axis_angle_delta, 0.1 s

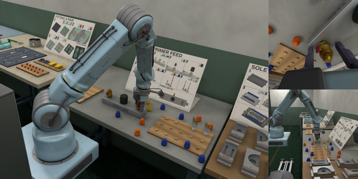R 486 -120 57, 0 -1 -100, 60 80 0, 55. Base. Camera -341 -562 662, 76 45 -47, 54 -84 7

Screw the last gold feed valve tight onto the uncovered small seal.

position: 0.5 -0.1 0.0; rotation: 0.00 0.00 1.00 9.5; gripper: 4.9
base: 0.0 0.0 0.0
